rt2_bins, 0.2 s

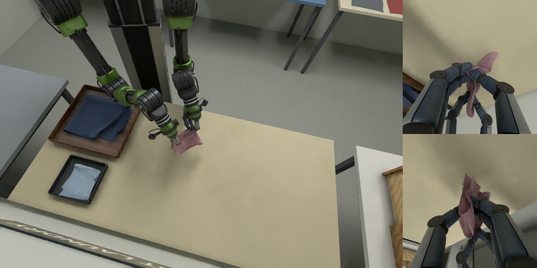R 488 163 177, -3 18 -98, -89 -46 -5, 0, tips 0 -9 146, 12 5 148, -12 6 148. L 433 237 182, 10 -7 -99, 85 52 5, 0, tips 0 8 144, 12 -4 146, -12 -3 145. Base. Camera 911 208 1016, -46 8 -88, 10 99 3

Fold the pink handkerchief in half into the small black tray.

0 128 128 128 128 128 128 255 128 128 128 128 128 128 128 128 128 128 128 128 128 128 128 255 128 128 128 128 128 128 128 128 128 128 128 128
